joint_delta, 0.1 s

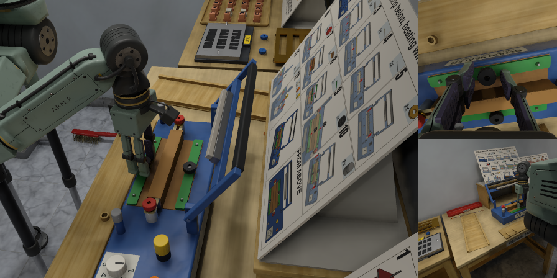R joints 91 80 -66 122 94 -115 -138, 554 -225 89, 0 0 -100, 21 98 1, 40. Torso joints 609. Base. Camera 793 -822 660, -13 76 -64, 99 14 -4

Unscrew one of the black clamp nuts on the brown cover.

R506518492499512516532500 T497 B500500500
